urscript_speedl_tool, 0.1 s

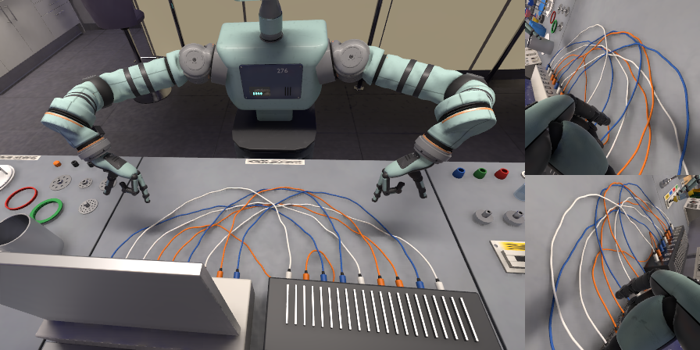R -358 487 373, -23 92 -32, 97 19 -14, 61, tips 13 -11 103, 13 89 103, 5 36 62. L 275 485 342, 17 93 -31, 98 -20 -9, 60, tips 12 11 103, 13 -87 104, 5 -36 62. Base. Camera 634, -4 75 65, 100 6 0

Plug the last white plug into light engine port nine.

halt
